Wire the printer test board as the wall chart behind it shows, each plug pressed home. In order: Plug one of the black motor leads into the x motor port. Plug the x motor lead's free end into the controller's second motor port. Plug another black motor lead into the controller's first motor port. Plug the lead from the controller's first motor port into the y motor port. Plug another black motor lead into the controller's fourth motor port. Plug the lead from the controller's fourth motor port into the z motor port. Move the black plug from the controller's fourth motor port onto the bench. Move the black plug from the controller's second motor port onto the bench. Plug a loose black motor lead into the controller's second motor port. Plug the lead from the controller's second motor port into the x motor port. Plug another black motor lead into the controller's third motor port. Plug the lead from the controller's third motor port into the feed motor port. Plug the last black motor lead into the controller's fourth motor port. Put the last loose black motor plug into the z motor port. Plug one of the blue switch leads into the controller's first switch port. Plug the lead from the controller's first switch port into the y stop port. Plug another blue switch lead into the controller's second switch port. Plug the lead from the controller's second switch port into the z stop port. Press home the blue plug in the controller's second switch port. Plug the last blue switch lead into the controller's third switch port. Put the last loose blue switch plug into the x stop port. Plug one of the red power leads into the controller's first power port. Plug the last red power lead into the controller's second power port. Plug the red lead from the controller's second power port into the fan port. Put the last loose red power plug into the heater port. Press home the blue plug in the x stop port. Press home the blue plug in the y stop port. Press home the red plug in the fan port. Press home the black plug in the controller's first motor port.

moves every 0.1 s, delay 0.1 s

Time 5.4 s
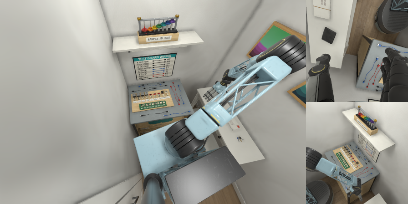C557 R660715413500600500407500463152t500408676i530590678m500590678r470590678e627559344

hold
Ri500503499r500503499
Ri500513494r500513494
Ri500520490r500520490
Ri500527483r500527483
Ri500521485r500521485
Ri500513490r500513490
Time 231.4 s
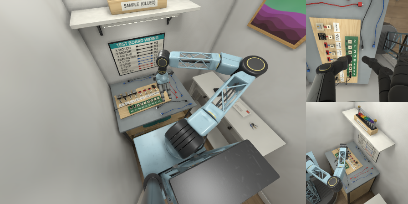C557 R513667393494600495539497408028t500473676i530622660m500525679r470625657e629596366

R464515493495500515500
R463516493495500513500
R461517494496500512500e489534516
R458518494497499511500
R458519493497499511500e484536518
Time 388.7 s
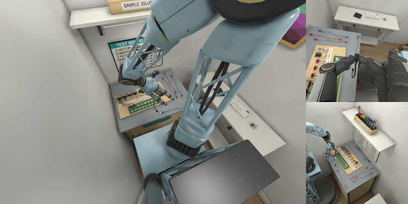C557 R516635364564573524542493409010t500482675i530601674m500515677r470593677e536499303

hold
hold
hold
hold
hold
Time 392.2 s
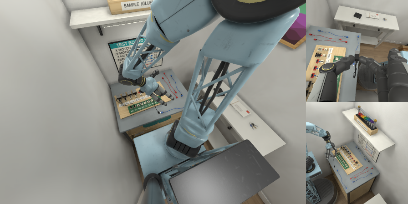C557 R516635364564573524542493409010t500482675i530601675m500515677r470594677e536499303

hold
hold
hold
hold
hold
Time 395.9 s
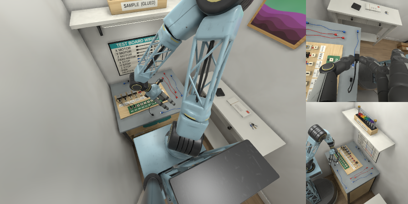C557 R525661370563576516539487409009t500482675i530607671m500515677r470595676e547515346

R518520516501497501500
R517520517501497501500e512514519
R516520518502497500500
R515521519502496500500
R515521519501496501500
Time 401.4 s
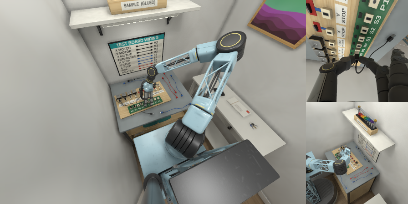C557 R478692390462589475555500417009t500483675i530607671m500514677r470595677e599571380

Rm500479490
Rt500508497m500487494r500499500
Rt500505498m500491496
hold
Rm500490496
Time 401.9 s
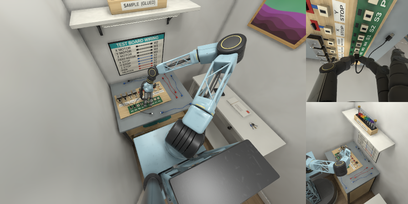C557 R477692390461588474555500416010t500482675i530607671m500515677r470593677e601574380

Rr500501500
hold
hold
hold
R498500498499502501500
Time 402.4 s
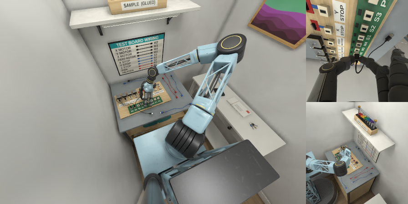C557 R477692390461588474555500416010t500482675i530607671m500515677r470595677e601574380

R495502495499503502500
R492504492498504504500
R489507490497506505500
R489510490497507506500
R490511492497506506500t500506498m500488496
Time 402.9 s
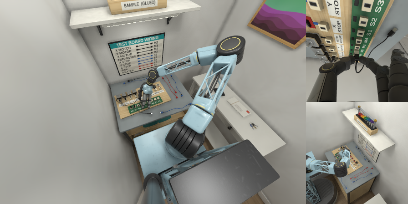C557 R473694387454585474548499412010t500482675i530607671m500515677r470594677e602576381

R490512493498505505500t500508497m500486494
R491514493498504504500t500507498m500488496
R492514494t500506498m500490496
R494513496
R496510498
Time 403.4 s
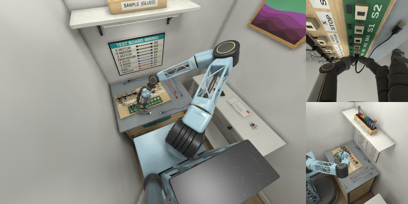C557 R468701383447581474543500410010t500482675i530607671m500515677r470594677e602583384

R497506499
R499502500
R500501500
hold
hold
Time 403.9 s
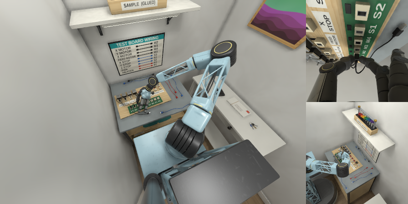C557 R467704383447581475543500409010t500482675i530607671m500515677r470594677e600584386

R500501500
R500502500499500500500
R499502500
R500502500
R500501499
hold
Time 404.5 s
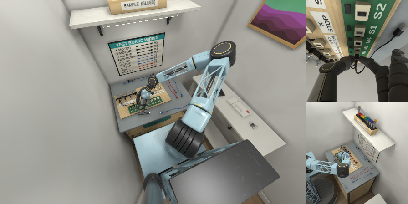C557 R467704383447580474543499410010t500482675i530607671m500515677r470594677e600585386

hold
hold
R499500500
hold
R499501499
hold
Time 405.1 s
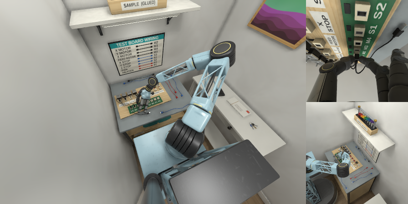C557 R467705383447580474543499410010t500482675i530607671m500515677r470594677e600585386

R500502499
R500503500
R500503500
R499503500t500507498m500489496
R499504500t500508497m500486495
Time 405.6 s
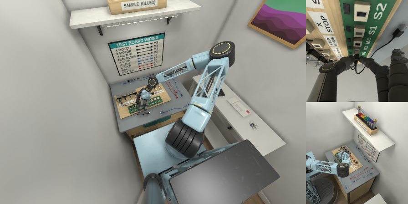C557 R467705383447580474543499410010t500482675i530607671m500515677r470594677e599586387

R499504500t500510496m500484493
Rt500509497m500487495
Rt500510496m500485494
Rt500512496m500483493
Rt500513495m500481492
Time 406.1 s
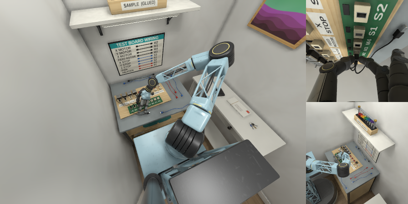C557 R467706383447580474543499410008t500482675i530607671m500514677r470594677e599586387

R500502500500501501500t500517492m500474487r500501499
R501502500499501503500t500521490m500469483r500500499
R501503500498501505500m500468483
R501503501t500521490
R500504501
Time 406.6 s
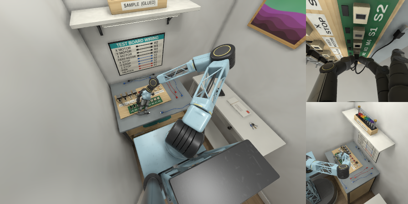C557 R467707383444578473542499409007t500483674i530607671m500513676r470594676e603590386

R499504501
R500505501
R500505501
R499506500
R499507500500500500500
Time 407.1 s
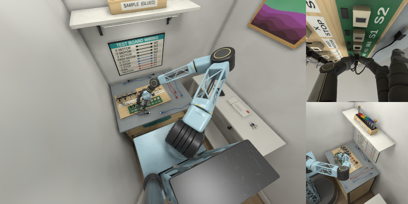C557 R467708383442577473542499409007t500484674i530607671m500514676r470594676e604593386

R499507501
R500505501
hold
R499502501
R499500501
